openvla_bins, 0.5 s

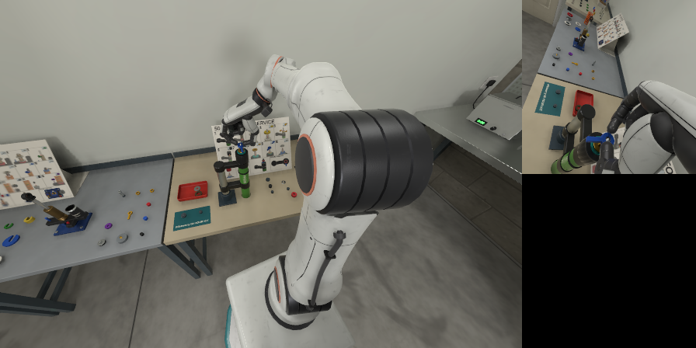R -81 -114 688, 0 67 74, -98 -16 14, 7, tips 24 46 155, 25 85 156, 9 63 89, -14 61 80, -31 59 72. Base. Head -23 48. Camera 1521, 0 -67 -74

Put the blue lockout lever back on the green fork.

128 130 131 128 128 128 0 128 128 128 128 128 128 128 128 128 128 128 128 128 128 128 128 128 128 128 128
